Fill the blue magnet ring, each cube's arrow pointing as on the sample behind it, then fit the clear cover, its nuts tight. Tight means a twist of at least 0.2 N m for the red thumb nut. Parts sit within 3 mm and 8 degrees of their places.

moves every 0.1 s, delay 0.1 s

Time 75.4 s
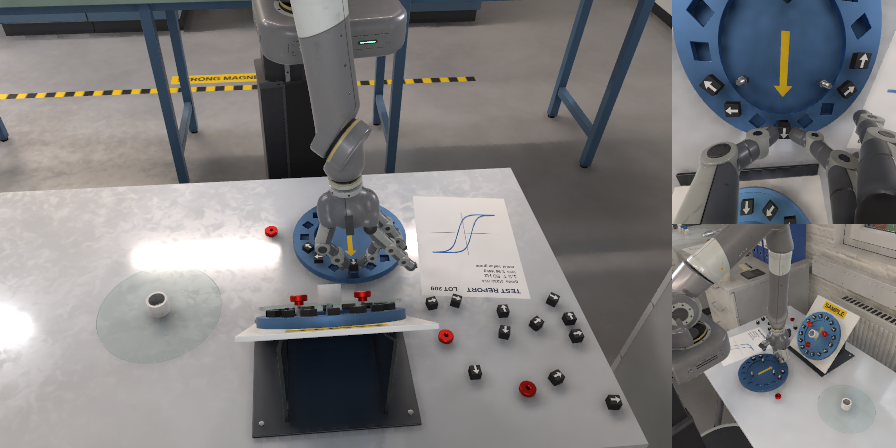C543 R507704441509599494600491504013t500481675i530599675m500517678r470609670e486539450

hold
hold
R499501500
R499502500
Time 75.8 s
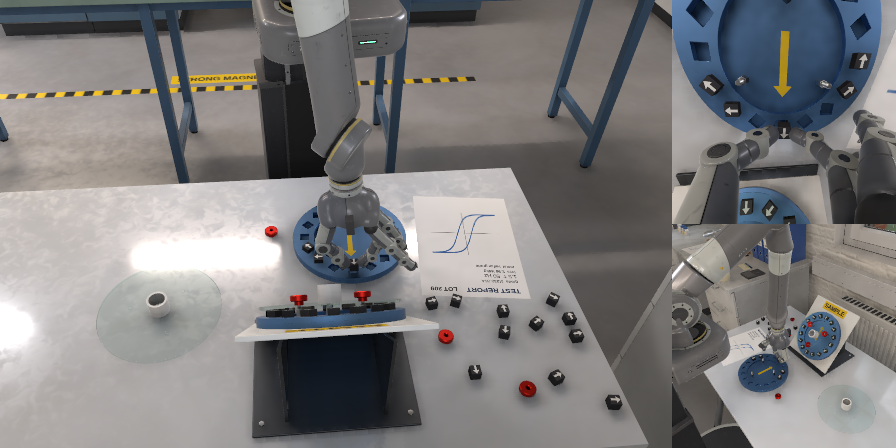C543 R507704441509599494600491504013t500481675i530599675m500517678r470609670e486539450

R500503500
R500502501
R499501501
R498501502
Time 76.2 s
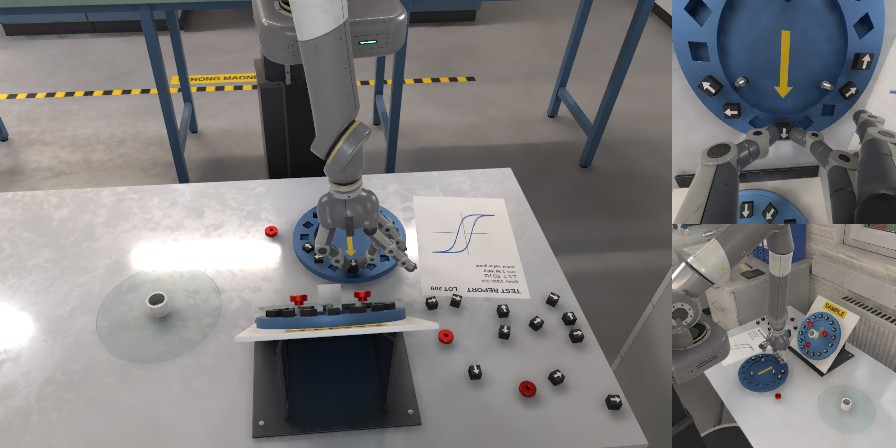C543 R507705442509599494600491504013t500481675i530599675m500517678r470609670e486540449

R498501502
hold
R499501501
hold
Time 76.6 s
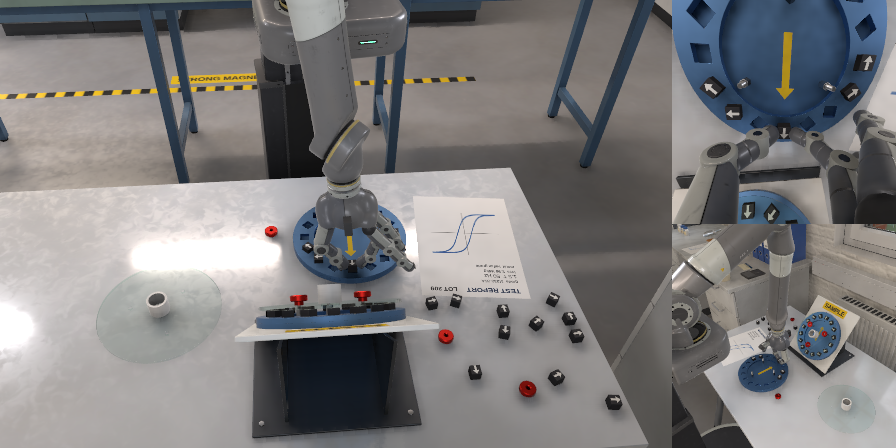C543 R506705442509599494600491504013t500481675i530599675m500517678r470609670e485540449

hold
Rt500507498m500489496r500499500
Rt500502499m500496499r500499500
Rt500499500m500501500r500501500
Rt500498500m500502500r500500501
Rt500497500m500503500r500498502
